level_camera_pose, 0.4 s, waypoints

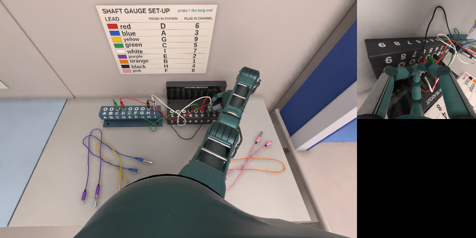R 158 633 495, -61 76 23, -71 -65 27, 3, tips 0 -3 147, 11 6 151, -12 7 152. Base. Camera 1585, 0 83 56, 100 0 0
R539658374439576523429435527003t500500500i500500500m500500500 B500500500

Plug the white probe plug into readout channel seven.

R539660374439576523429435527000t500503498i483491490m517490490
